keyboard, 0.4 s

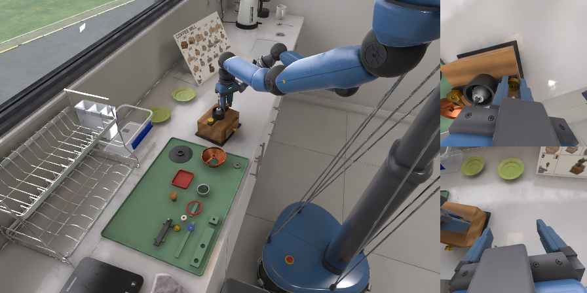R 119 735 1171, -64 75 13, 20 0 98, 94. L 35 777 1034, 0 100 1, 83 0 56, 23. Base. Camera 1737, 1 71 70, 100 -1 0

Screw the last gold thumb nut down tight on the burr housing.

L> r1 w1 e24 x23
